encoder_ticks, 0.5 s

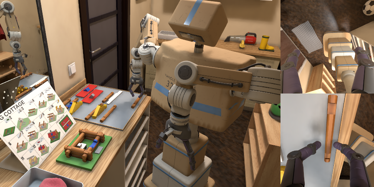R joints 60 146 -135 129 -24 -10 -61, -108 -492 64, 0 0 -100, -44 90 1, 28, tips 0 -23 146, 0 22 147. L joints 119 19 -101 101 -84 26 -99, 375 163 272, 0 0 -100, 0 -100 0, 126, tips 0 75 146, 0 -74 147. Torso joints 518. Base. Camera 908 480 841, -65 -60 -48, -69 72 3
2734,3711,509,3514,1770,1933,1348,28,0,-23,146,0,22,147,3398,2262,902,3194,1095,2339,919,126,0,75,146,0,-74,147,518,0,0,2048

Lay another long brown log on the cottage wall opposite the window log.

2746,3685,439,3485,1835,1925,1340,28,0,-22,146,0,22,146,3398,2264,902,3195,1095,2337,919,126,0,75,146,0,-74,147,519,0,0,2048
